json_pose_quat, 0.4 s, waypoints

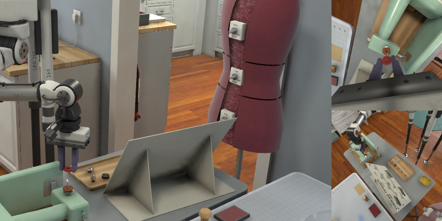R 776 72 199, 0 0 -100, -57 -82 0, 25. Base. Camera 2052 -251 901, -84 41 -37, 41 91 7
{"arm": {"position": [0.776, 0.072, 0.199], "rotation": [0.000, -0.954, 0.300, 0.000], "gripper": 0.025}, "base": [0.000, 0.000, 0.000]}

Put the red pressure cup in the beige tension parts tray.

{"arm": {"position": [0.683, 0.187, 0.208], "gripper": 0.024}}
